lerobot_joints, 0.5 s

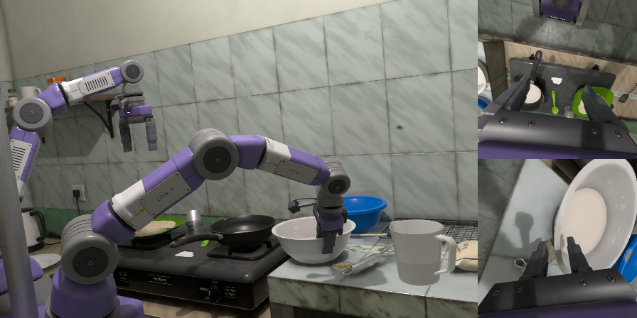R joints 37 39 -5 63 21 62 -2, 522 -488 74, 38 32 -86, 67 55 50, 36. L joints -31 27 3 60 -18 104 31, 428 41 365, 0 0 -100, 0 100 0, 94. Torso joints 205. Camera -571 -963 459, 83 54 -12, 53 -84 -11
{"right_j1.pos": 37.1, "right_j2.pos": 39.1, "right_j3.pos": -5.1, "right_j4.pos": 63.4, "right_j5.pos": 20.6, "right_j6.pos": 61.7, "right_j7.pos": -1.7, "right_grip.pos": 39, "left_j1.pos": -31.4, "left_j2.pos": 27.3, "left_j3.pos": 2.8, "left_j4.pos": 59.6, "left_j5.pos": -18.4, "left_j6.pos": 104.0, "left_j7.pos": 31.3, "left_grip.pos": 100, "t1.pos": 205.0}

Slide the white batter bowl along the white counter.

{"right_j1.pos": 36.8, "right_j2.pos": 40.6, "right_j3.pos": -5.0, "right_j4.pos": 63.5, "right_j5.pos": 20.8, "right_j6.pos": 60.1, "right_j7.pos": -1.8, "right_grip.pos": 0, "left_j1.pos": -31.4, "left_j2.pos": 27.2, "left_j3.pos": 2.8, "left_j4.pos": 59.6, "left_j5.pos": -18.4, "left_j6.pos": 104.0, "left_j7.pos": 31.3, "left_grip.pos": 100, "t1.pos": 205.0}
